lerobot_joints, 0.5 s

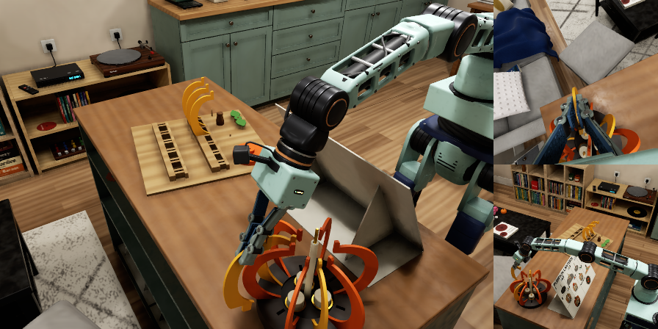R joints -9 71 -5 30 1 52 18, 852 92 207, 45 -1 -89, -16 -98 -7, 5. Torso joints 458. Base. Camera 1103 473 716, -45 -68 -58, -84 55 0
{"j1.pos": -9.1, "j2.pos": 71.4, "j3.pos": -5.4, "j4.pos": 30.5, "j5.pos": 1.1, "j6.pos": 51.6, "j7.pos": 18.2, "grip.pos": 4, "t1.pos": 458.4, "forward.pos": 0.0, "left.pos": 0.0, "turn_left.pos": 0.0}

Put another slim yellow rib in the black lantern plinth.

{"j1.pos": -9.9, "j2.pos": 71.8, "j3.pos": -4.7, "j4.pos": 29.5, "j5.pos": 1.0, "j6.pos": 54.5, "j7.pos": 16.3, "grip.pos": 0, "t1.pos": 458.4, "forward.pos": 0.1, "left.pos": 0.1, "turn_left.pos": 0.0}
